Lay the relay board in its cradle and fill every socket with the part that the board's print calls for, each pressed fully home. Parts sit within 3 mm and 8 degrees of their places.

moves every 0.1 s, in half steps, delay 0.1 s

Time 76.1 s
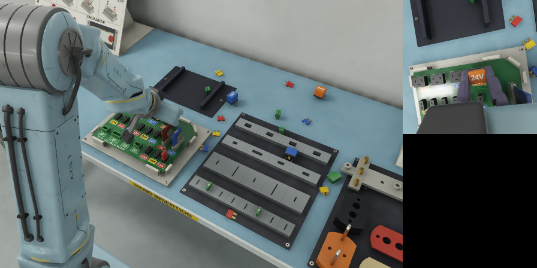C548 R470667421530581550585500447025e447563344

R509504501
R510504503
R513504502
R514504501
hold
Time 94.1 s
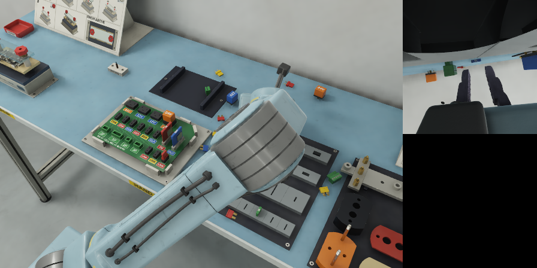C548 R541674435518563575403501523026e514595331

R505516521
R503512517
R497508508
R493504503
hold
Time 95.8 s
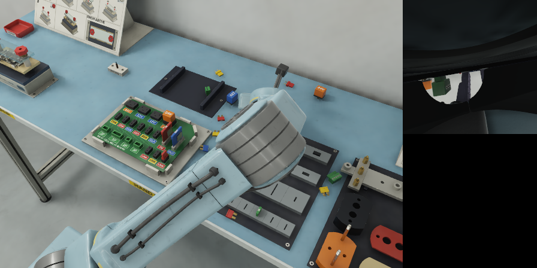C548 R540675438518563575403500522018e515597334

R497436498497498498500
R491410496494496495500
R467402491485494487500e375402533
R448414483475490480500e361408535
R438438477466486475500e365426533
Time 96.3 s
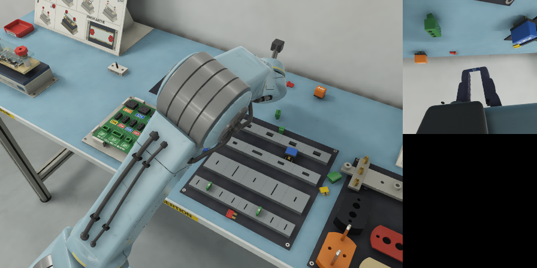C548 R534655435520569569402511517018e489576340

R432466475462484475500e380448529
R430490474460484474500e397464527
R429496471459482475500e406472521
R427498472456480476500e417480516
R425500473453478476500
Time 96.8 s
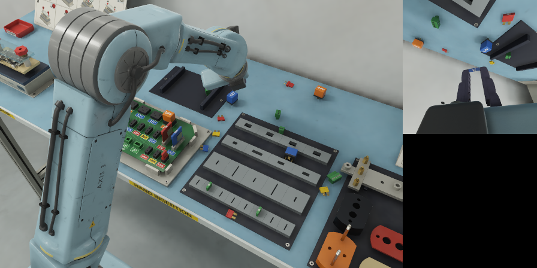C548 R513650427529586542408537488018e462566345

R425502473453476476500
R413500470445472477500
R396496462433466476500
R377498458422460478500
R371508456417460482500
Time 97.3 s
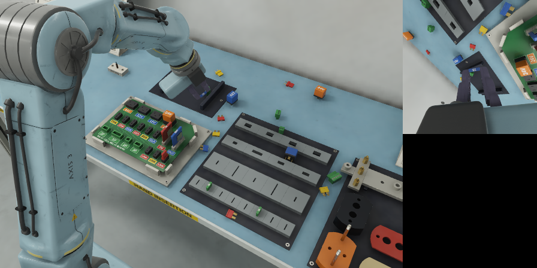C548 R489649418540592506425536445018e445564348

R376526460421462487500
R391546466431468492500
R422560475448478497500
R452566485466486500500
R477556491484492501500
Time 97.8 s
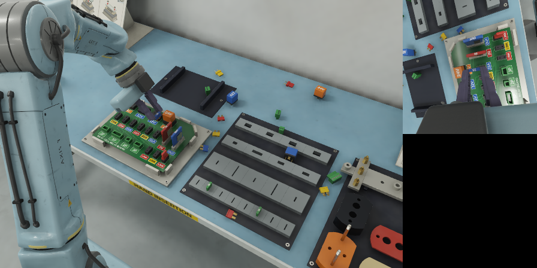C548 R465660410549581469445502417018e434570360

R494534495
R497516498
R498508499
hold
hold
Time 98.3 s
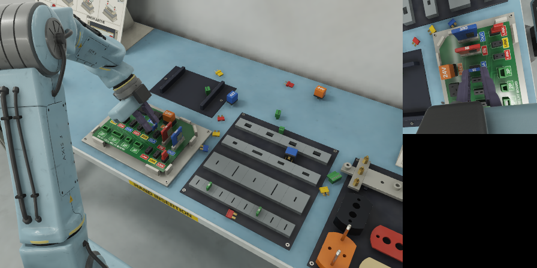C548 R464665410549581469446500416018e434572363

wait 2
R500502500
R503504500
R503508500
R503508500
R503506500
R503506500
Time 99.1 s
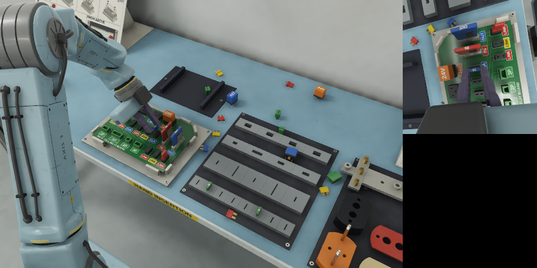C548 R465667409549581469446500416018e434572364

R500506500
R500504500
R500504500
R500506500
R500508500
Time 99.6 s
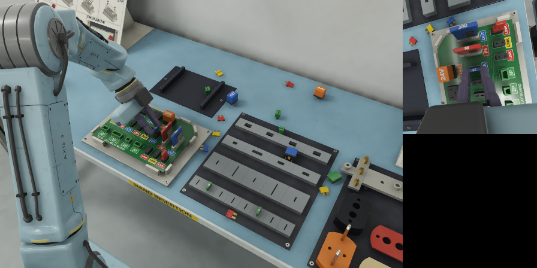C548 R465668409549581469446500416018e434573364

R501512498
R503514500
R503514500
R503512500
R500500500
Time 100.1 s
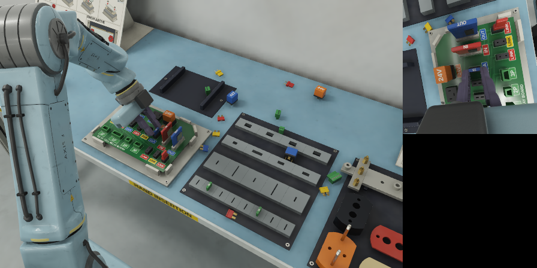C548 R465669409549581468446500416018e434573365

hold
hold
hold
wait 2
R503500500500500500515
R503500500500500500506
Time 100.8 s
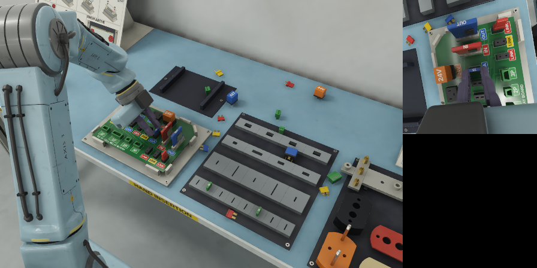C548 R465669409549581469446500416018e434573365

hold
hold
hold
R500494500
R500484503
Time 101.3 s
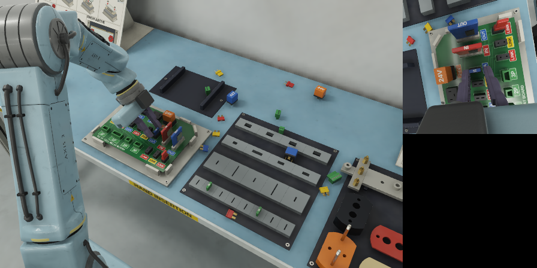C548 R465669409549581469446500416024e434573365

R502460504500500503500
R506432502501498506504
R526424494506492516500
R548430488509484531500
R566454481513478544500
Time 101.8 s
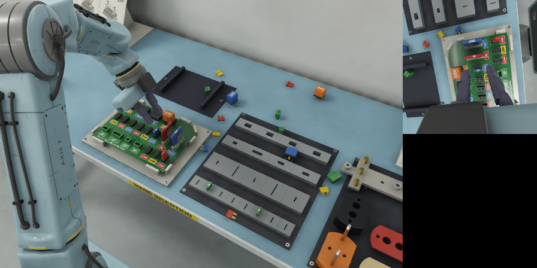C548 R472651408536590477453496412028e439566352

R568482480517474549500
R570498479520472551500
R570504479522470548500
R568512480524472545503
R566520484525472540503
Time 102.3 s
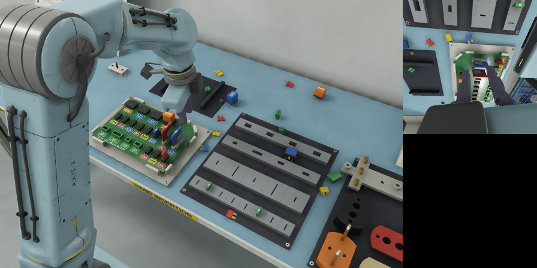C548 R491652403496600500480499402031e454563341

R554536487524476532496
R535554489518484523500
R519562494509490514500
R506554495
R500536497
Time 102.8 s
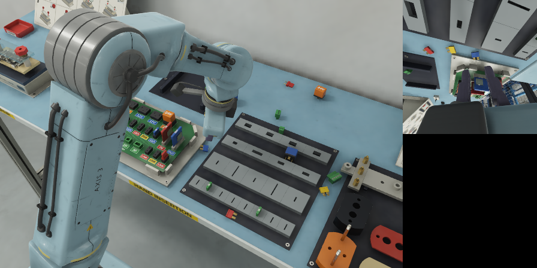C548 R498665401480598509490507401025e467567344

R497518500
hold
R500502500
hold
hold
hold
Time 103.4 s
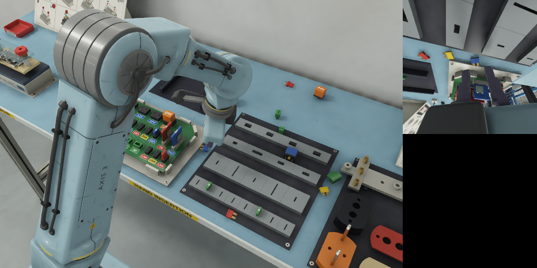C548 R498667400481598509490507401025e468567345

R502500501499500504500
R502502504496500509500
R503508502494498515500
R502514501493496520500
R497522500494498515500
R492526501496500509500
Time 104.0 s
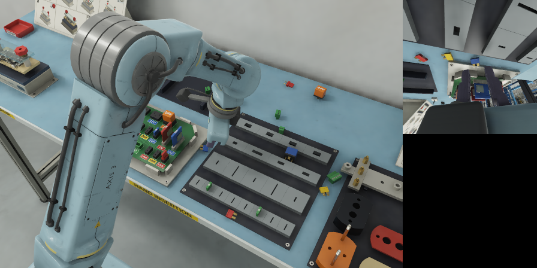C548 R498669401469595504491502400025e474572348

R489528502
R493528500
R492522501
R494516501
R496510499
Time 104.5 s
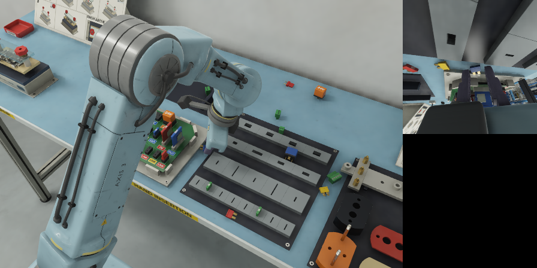C548 R496676401467594503491500400025e476574351

R500504497
hold
hold
R500500500500500500475
hold
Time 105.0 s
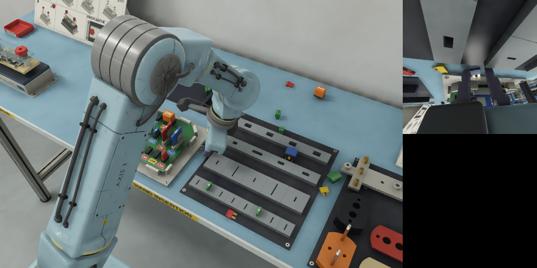C548 R496677401467594503491500400023e476574351

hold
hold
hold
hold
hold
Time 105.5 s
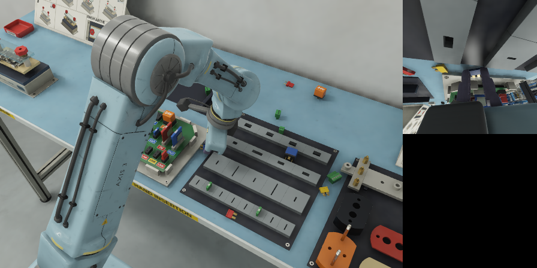C548 R496677401467594503491500400018e476574351

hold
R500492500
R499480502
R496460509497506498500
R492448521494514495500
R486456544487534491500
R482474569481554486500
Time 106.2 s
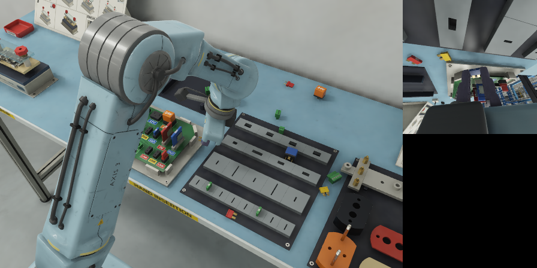C548 R494668404470595503482497402018e470571351

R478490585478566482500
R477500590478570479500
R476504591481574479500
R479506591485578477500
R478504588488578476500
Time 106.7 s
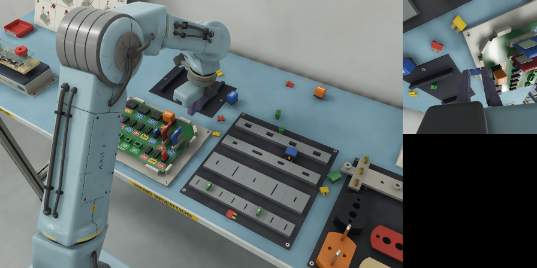C548 R488666427487599497426489434019e457578369

R480512586490574476500
R482524580494566478500
R486536557497546483500
R492540531500526490500
R499530512501510496500
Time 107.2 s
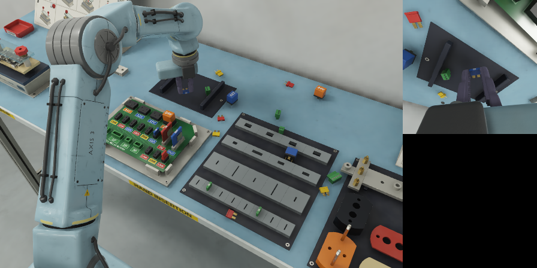C548 R484672447503600493401502485018e446591384

R503518502
R503512500
R501512498
R501510498
R501508498
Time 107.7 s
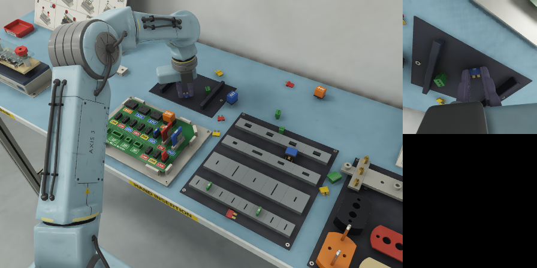C548 R484676447504600493401503487018e446592385

hold
hold
hold
R501504498498500499514
R500504497498500499508
hold
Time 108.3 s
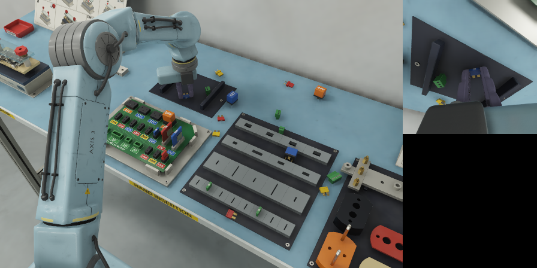C548 R484676447504600493401503487020e446593385

hold
R502498501
R502492501
R504482501502500501500
R503466500506500502500
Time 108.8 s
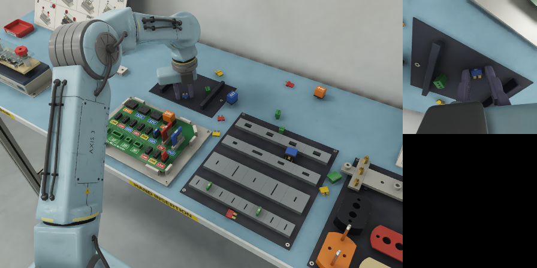C548 R484675447504600493401503487026e446592385

R500454497515500503500
R500462493534500505500e491448451
R505476489551500507500e500438436
R504488491553500509500e521442434
R504496491547498507500
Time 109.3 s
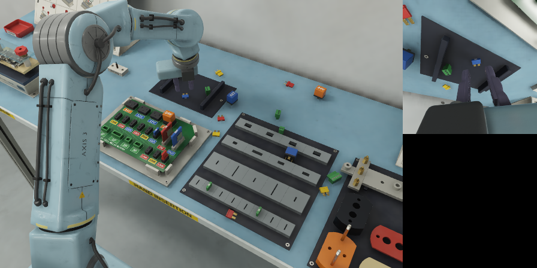C548 R485667446499598522401502488026e447579372

R501500491543498506500
R503496490543500506500
R503496492535500506500
R502500494524500505500
R500502497518498503500
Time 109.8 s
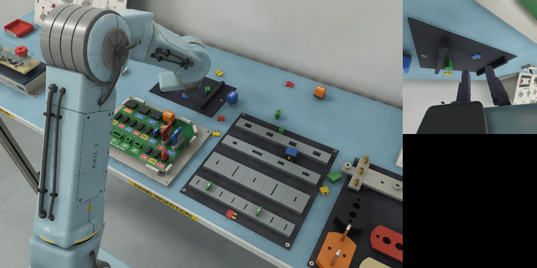C548 R485667444494583555401501488026e461572359

R501500496518498503500
R502500497518500503500
R502502497516500502500
R501502496515500503500
R501500496516500504500
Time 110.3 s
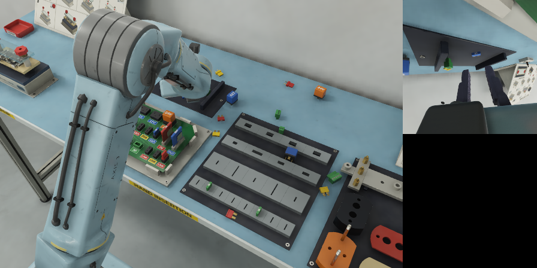C548 R485667443492574567401501488026e474573352

R499506494515498503500
R501514496516498502500
R502516497514500501500e506508509
R503510500
R502506501503500500500
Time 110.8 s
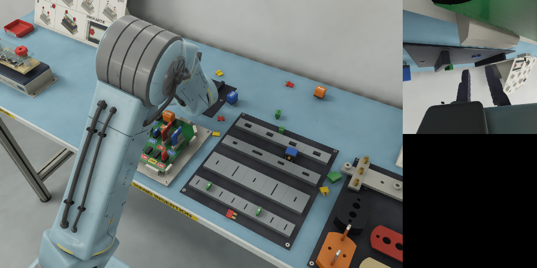C548 R486670442491564576401500488026e478575351

hold
hold
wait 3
R498500499
R497502500500502500500
R495506504500504500500
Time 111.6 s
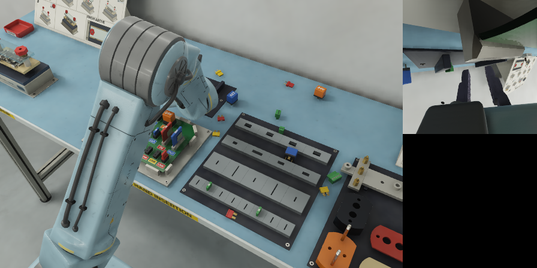C548 R486670442491564577401501488026e477575352

R494508508500504500500
R495514514
R496518519500502500500
R498518523
R499516522
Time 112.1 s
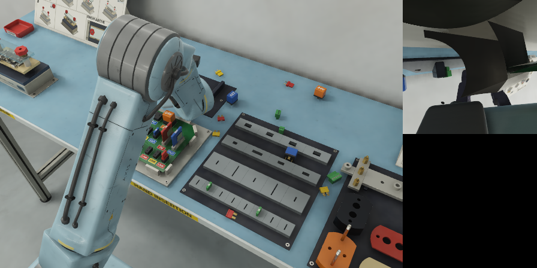C548 R484674445493564577400500490026e476577358

R498514516
R497508510
R495504506
R495504504
hold
